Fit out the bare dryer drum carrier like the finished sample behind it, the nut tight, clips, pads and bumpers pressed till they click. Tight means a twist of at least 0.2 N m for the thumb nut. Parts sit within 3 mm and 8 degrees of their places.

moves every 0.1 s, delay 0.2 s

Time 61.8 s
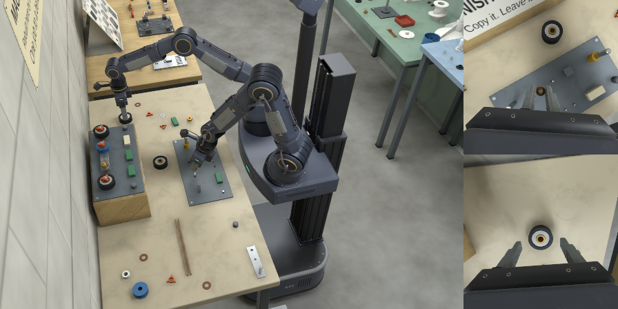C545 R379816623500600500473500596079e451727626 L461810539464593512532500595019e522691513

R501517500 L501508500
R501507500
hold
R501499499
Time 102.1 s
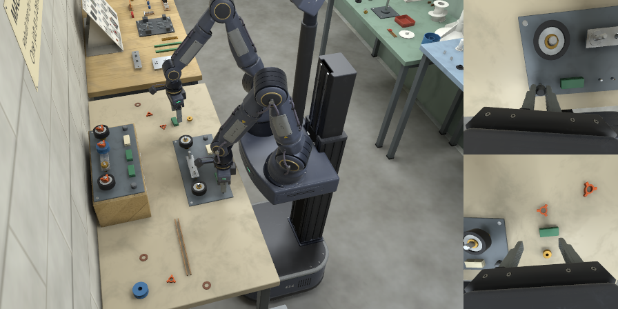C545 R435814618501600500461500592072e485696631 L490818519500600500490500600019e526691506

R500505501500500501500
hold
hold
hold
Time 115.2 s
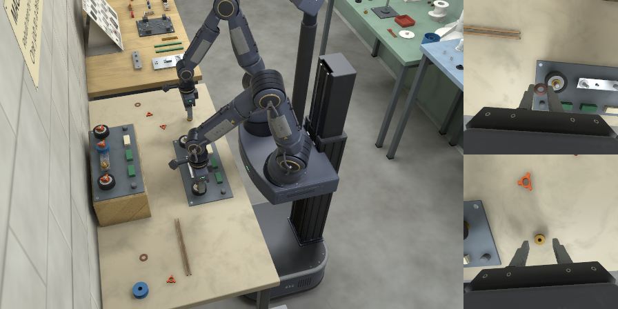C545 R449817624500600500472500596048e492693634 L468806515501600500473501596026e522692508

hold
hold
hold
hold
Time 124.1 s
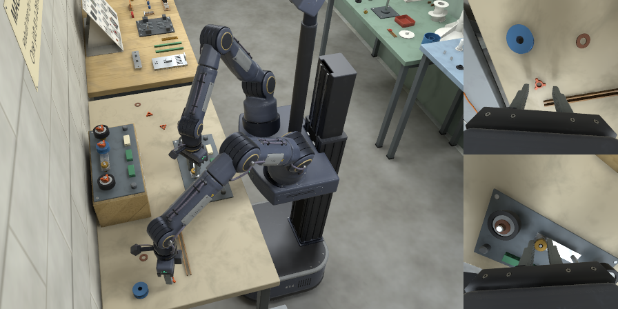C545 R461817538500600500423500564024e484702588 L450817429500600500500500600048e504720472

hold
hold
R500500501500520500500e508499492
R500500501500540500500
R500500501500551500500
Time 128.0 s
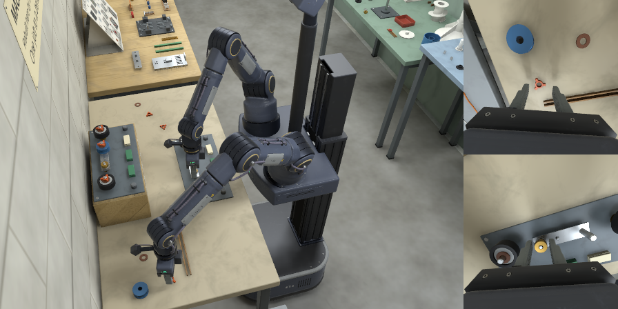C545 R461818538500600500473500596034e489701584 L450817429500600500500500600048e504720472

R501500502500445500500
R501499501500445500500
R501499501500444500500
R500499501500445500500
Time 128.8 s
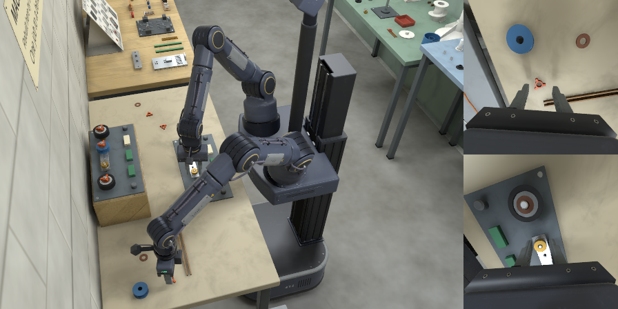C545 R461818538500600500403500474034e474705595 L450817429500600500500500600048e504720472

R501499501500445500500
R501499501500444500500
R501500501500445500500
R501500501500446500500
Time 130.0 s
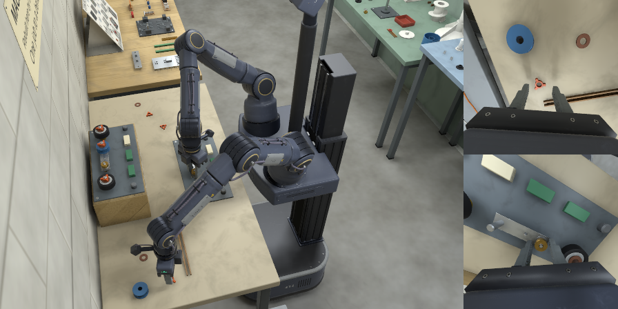C545 R461818538500600500585500447034e458719606 L450817429500600500500500600048e504720472

R501499501500500500466
hold
hold
hold
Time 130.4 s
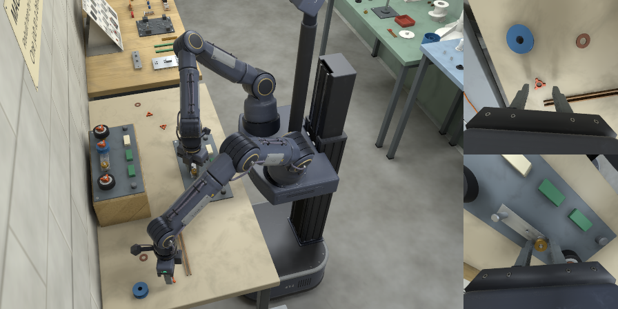C545 R461818538500600500587500451034e458719606 L450817429500600500500500600048e504720472

hold
hold
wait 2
R500499501500522501500
R500499501500544501500
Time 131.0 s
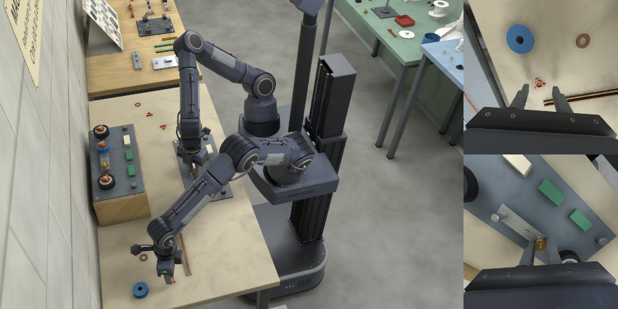C545 R461818538500600500587500451023e458719606 L450817429500600500500500600048e504720472

R500499501500555501500
R500499501500556501500
R500499501499556500500
R501499501500555500500
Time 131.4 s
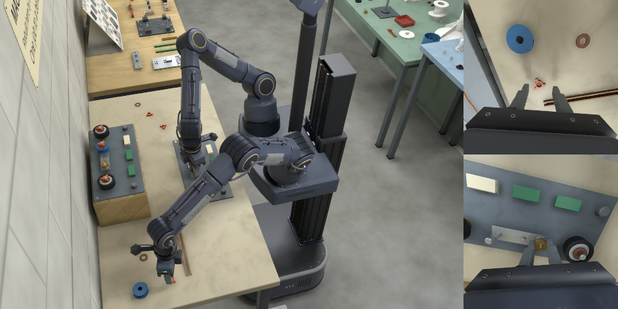C545 R461818538500600500536500407023e462714603 L450817429500600500500500600048e504720472

R501499501500555501500
R501499501500555501500
R501499501500555500500
R500499501500555500500
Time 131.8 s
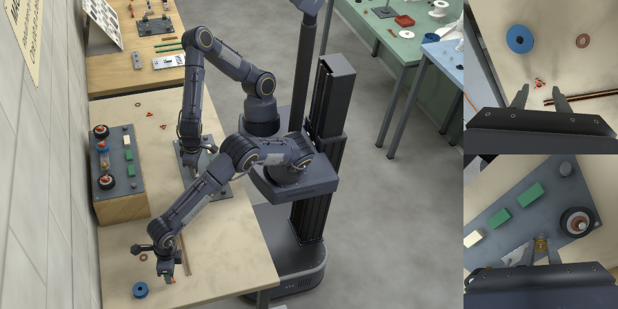C545 R461818539500600500460500409023e468709599 L450817429500600500500500600048e504720472

R500499500500555500500
R500499500500555500500
R500499500500554500500
R500499500500555500500
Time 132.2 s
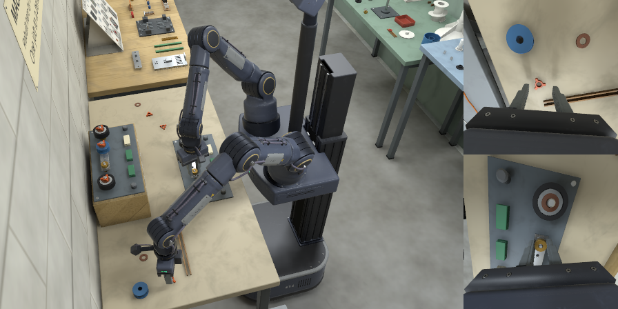C545 R461818539500600500407500464023e474706595 L450817429500600500500500600048e504720472

R500499500500556501500
R500499500500555501500
R500499500499555500500
R499499500499555501500
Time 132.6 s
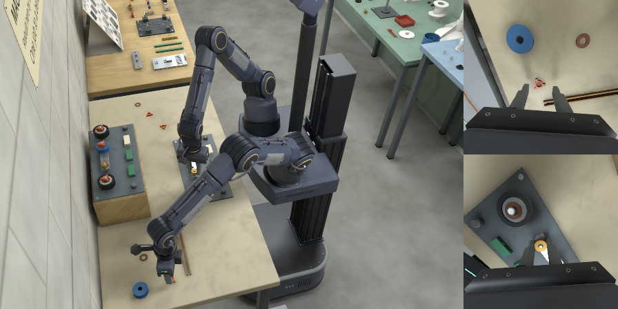C545 R461818539500600500408500540023e481703590 L450817429500600500500500600048e504721472

R499499500500555501500
R499499500500556500500
R499499500500556501500
R499499501500555501500
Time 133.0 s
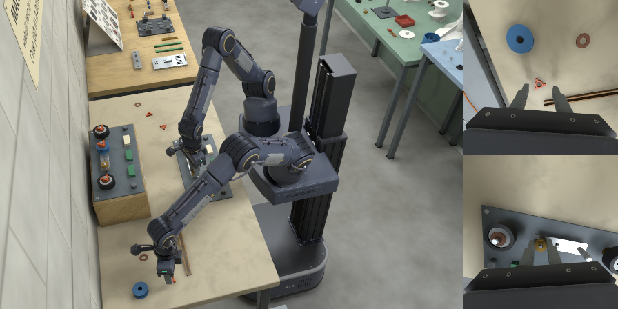C545 R462818539500600500464500593023e488701584 L450817429500600500500500600048e504721472

R499499501500555501500
R499499501500555501500
R499499501500555501500
R499499501500555501500
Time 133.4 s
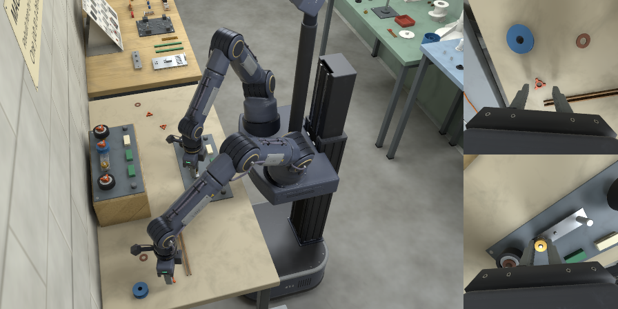C545 R462818538500600500540500591023e496701579 L450817429500600500500500600048e504721472

R499499501500555501500
R499499501500551501500
R499499501500533501500
R499498502500513501500
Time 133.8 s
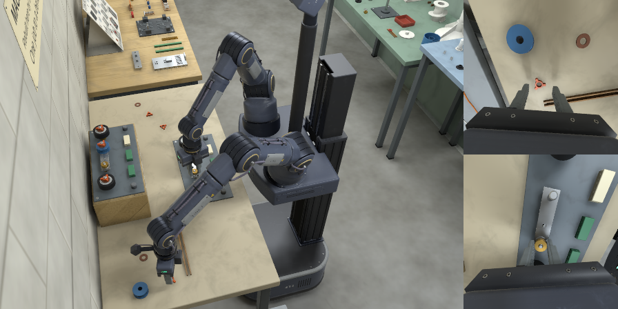C545 R461818538500600500593500537023e503702572 L450817429500600500500500600048e504720472

hold
hold
R499498502500499500515
R500498502500499500511
hold
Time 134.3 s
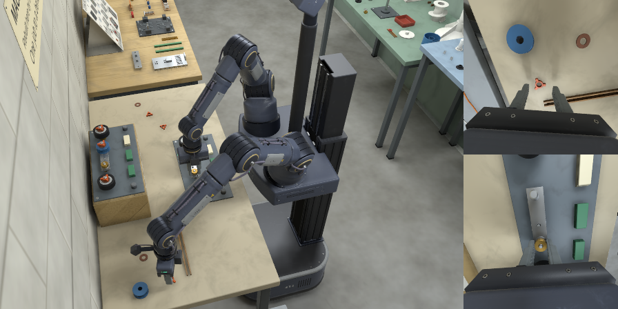C545 R461818538500600500597500526023e504702571 L450817429500600500500500600048e504720472

hold
R501500501500496500500
R501500501500478500500
R501500501500458500500
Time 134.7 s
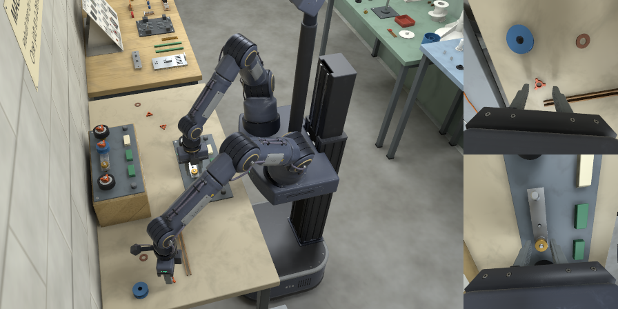C545 R461817538500600500596500527034e504702572 L450817429500600500500500600048e504720472

R500500502500447500500
R500500502500445500500
R501499501500444500500
R501499501500445500500
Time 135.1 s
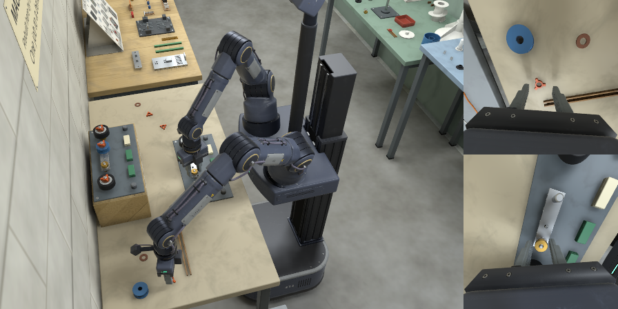C545 R461818539500600500566500576034e497701577 L450817429500600500500500600048e504720472

R501499501500445500500
R500500501500445500500
R501499501500445500500
R501499501500445500500
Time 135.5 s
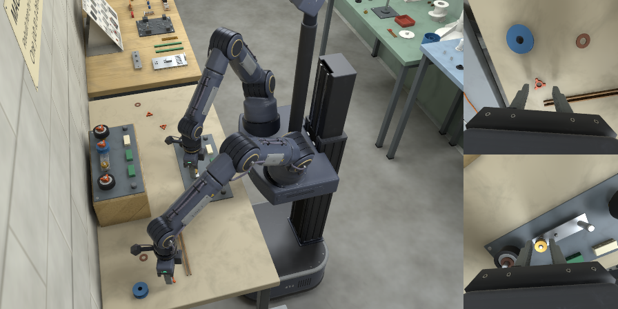C545 R461818538500600500493500600034e490701583 L450817429500600500500500600048e504720472

R501499501500446500500
R501500501500444500500
R500500501500445500500
R501500501500444500500
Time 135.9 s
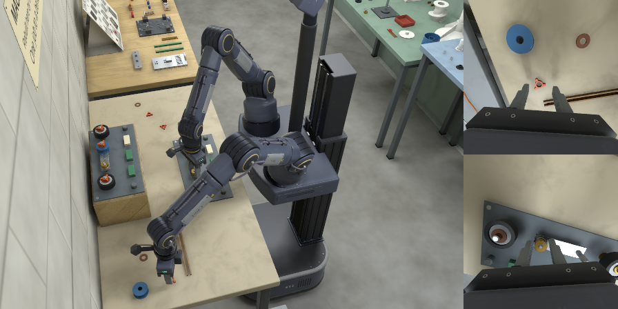C545 R461818538500600500425500566034e483702589 L450817429500600500500500600048e504720472

R501499501500445500500
R501499502500444500500
R500499501500445500500
R501500501500445500500
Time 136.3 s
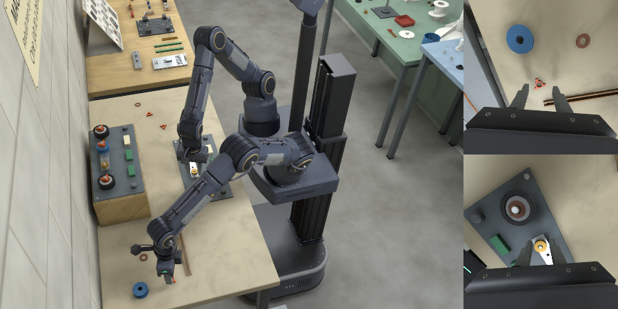C545 R461818538500600500400500493034e476705594 L450817429500600500500500600048e504720472

R501500501500445500500
R501500502500445500500
R500499501500444500500
R500499501500446500500
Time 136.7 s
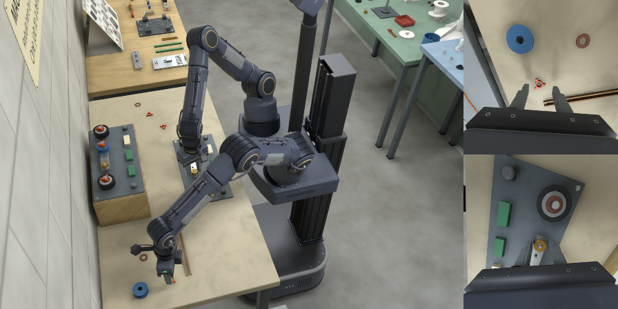C545 R461818538500600500435500424034e469709598 L450817429500600500500500600048e504720472

R501499501500446500500
R501500501500445500500
R501500501500444500500
R500500501500444500500
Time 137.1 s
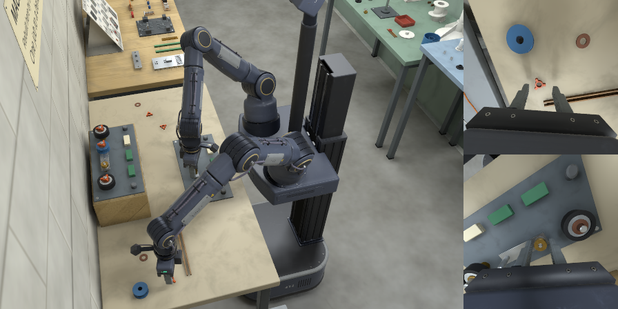C545 R461818538500600500506500400034e463713602 L450817429500600500500500600048e504720472

R501499501500445500500
R501499501499448500500
R501500501499466500500
hold
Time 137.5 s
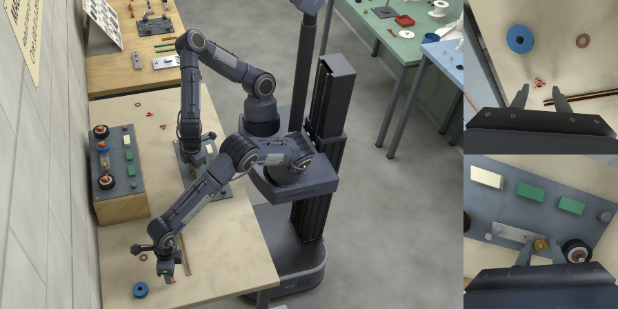C545 R461817538500600500575500434034e458718605 L450817429500600500500500600048e504720472

hold
R501499501500500500466
hold
hold
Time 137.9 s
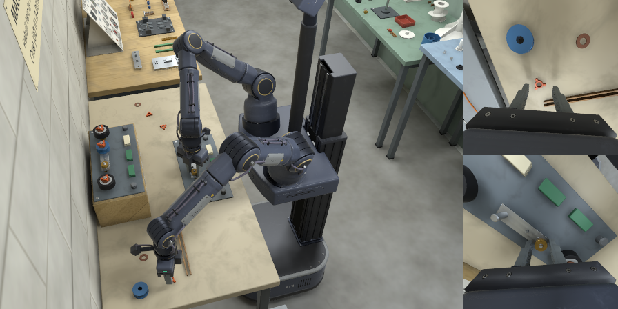C545 R461818538500600500587500451034e458719606 L450817429500600500500500600048e504720472

hold
R500499502
hold
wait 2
R500499502500522500500
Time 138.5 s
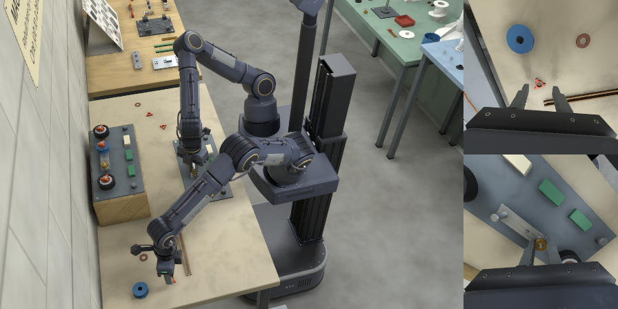C545 R461818538500600500587500451023e458719606 L450817429500600500500500600048e504720472

R500499502500544500500
R500499502500555500500
R501499501500555500500
R501499501500556500500
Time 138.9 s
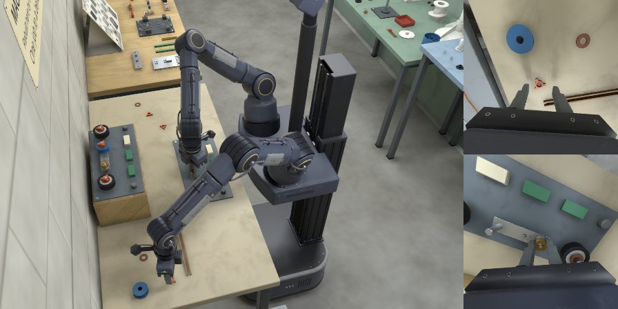C545 R461818538500600500554500416023e461715604 L450817429500600500500500600048e504720472

R501499501500556500500
R501499501500555500500
R501499501500556500500
R501499501500556500500
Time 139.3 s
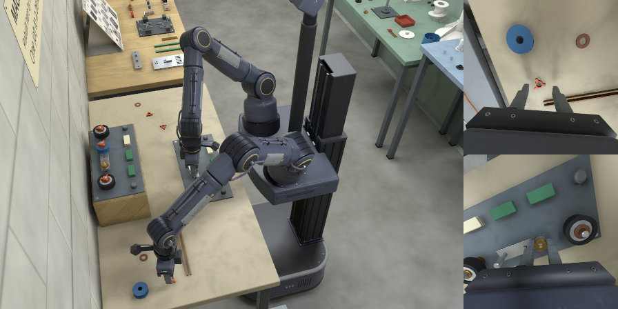C545 R461818539500600500479500402023e466711600 L450817429500600500500500600048e504720472

R501499500499555500500
R501499500499556500500
R500499500500556500500
R500499500500555500500
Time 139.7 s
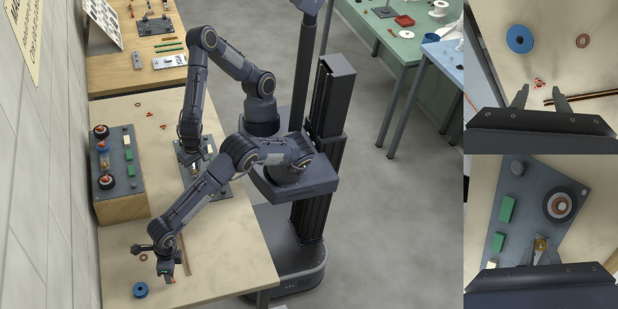C545 R461818539500600500416500447023e472707596 L450817429500600500500500600048e504720472

R500499500499555500500
R500499500499555500500
R500499500500556501500
R500499500500556501500
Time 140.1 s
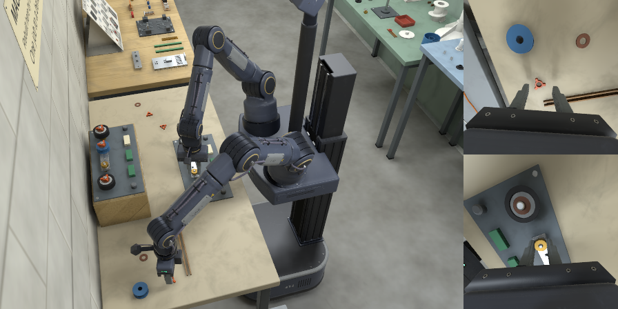C545 R461818539500600500402500521023e479704591 L450817429500600500500500600048e504720472

R499499500499556501500
R499499500499556501500
R499499500500555501500
R499499500500556500500
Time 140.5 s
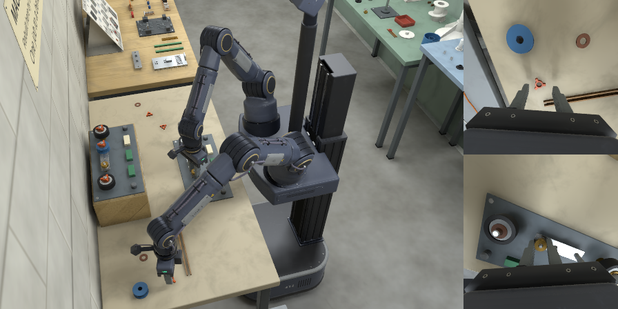C545 R462818539500600500446500584023e486701586 L450817429500600500500500600048e504721472

R499499500499556501500
R499498501500556501500
R499498501500556501500
R499498501500555501500
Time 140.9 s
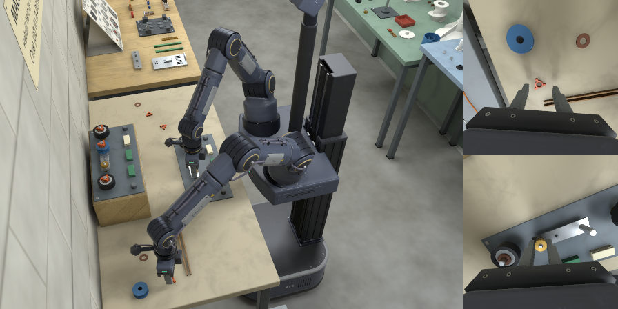C545 R462818538500600500522500598023e493701580 L450817429500600500500500600048e504721472

R499498501500555501500
R499498501500555501500
R499498502500552501500
R499498502500534501500
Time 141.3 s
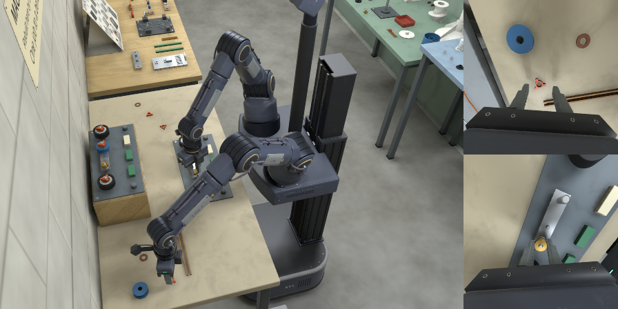C545 R461818538500600500584500554023e501701574 L450817429500600500500500600048e504720472

hold
R499498502500502500500
hold
hold
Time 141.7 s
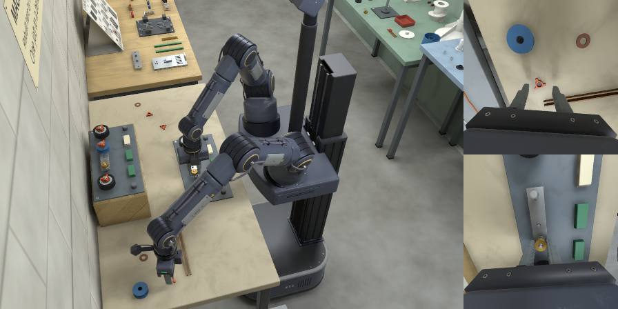C545 R461818538500600500597500526023e504702572 L450817429500600500500500600048e504720472

R499498502500499501515
R499498502500499501511
hold
hold
R502500501500496500500
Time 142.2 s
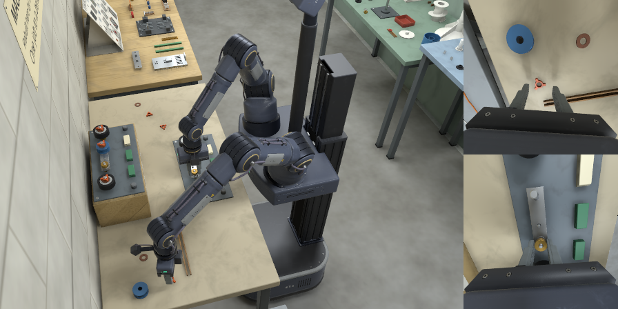C545 R461818538499600500597501526036e504702572 L450817429500600500500500600048e504720472

R502500501500478500500
R501500501500458500500
R500500502500447500500
R500499501500444500500
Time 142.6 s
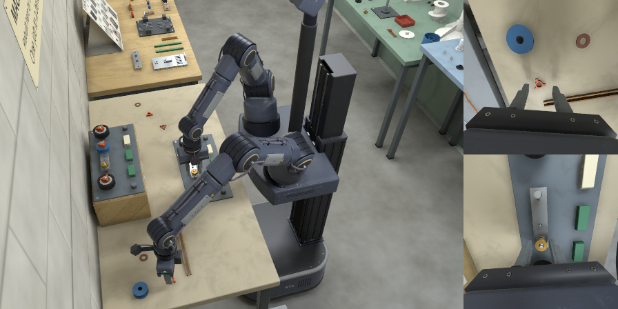C545 R461818538499600500590501544034e501701574 L450817429500600500500500600048e504720472

R501499501501445500500
R501499501500445500500
R501499501500445500500
R500499502500445500500
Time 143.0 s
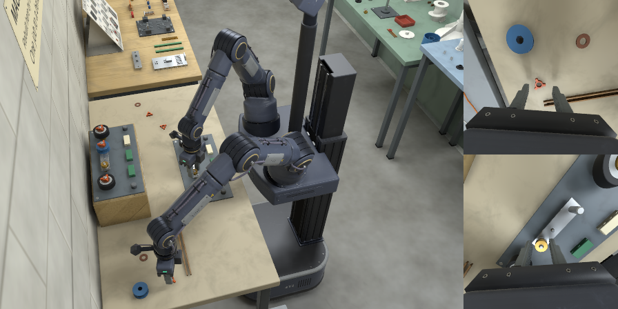C545 R461818538500600500532500595034e493701580 L450817429500600500500500600048e504720472

R501499501500445500500
R501499501500444500500
R501500501500446500500
R501500501500445500500
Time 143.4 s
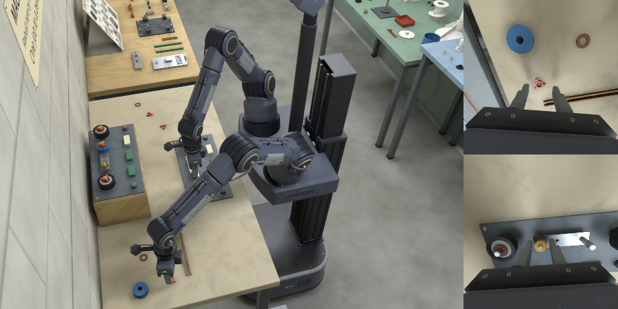C545 R461818538500600500455500589034e486701586 L450817429500600500500500600048e504720472

R500500501500446500500
R500499501500445500500
R501499501500445500500
R501499501500445500500
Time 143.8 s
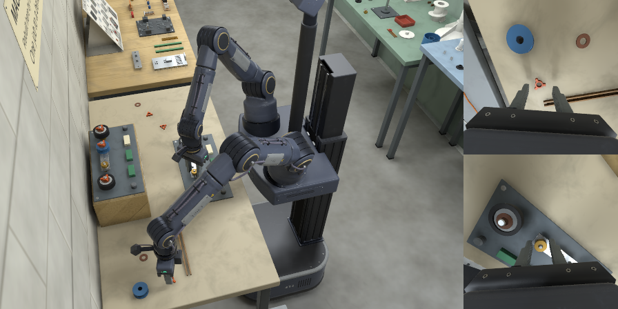C545 R461818538500600500405500532034e479704591 L450817429500600500500500600048e504720472

R501500501500445500500
R501500502500445500500
R501500501500445500500
R501499501500446501500
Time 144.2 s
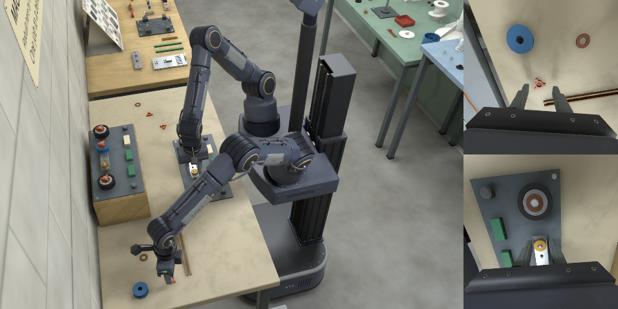C545 R461818538500600500411500455034e472707596 L450817429500600500500500600048e504720472

R500499501500444501500
R501499502500444500500
R501500501500446500500
R501500501500444500500
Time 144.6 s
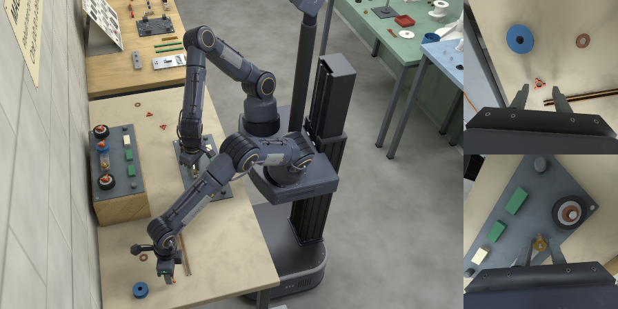C545 R461818538499600500468500405034e466711600 L450817429500600500500500600048e504720472

R501500501500444500500
R500499501500446500500
R500499501500445500500
R500499501500448500500
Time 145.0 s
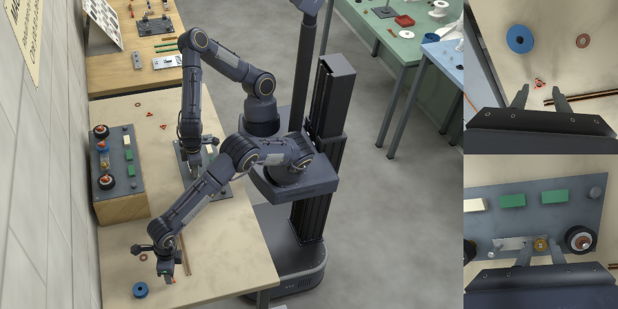C545 R461818538500600500544500410034e461716604 L450817429500600500500500600048e504720472

R501500501500466500500
hold
hold
R501499502500500500466
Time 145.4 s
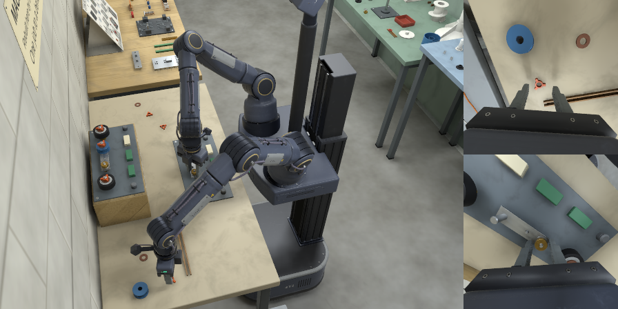C545 R461818538500600500587500450034e458719606 L450817429500600500500500600048e504720472

hold
hold
hold
hold
hold
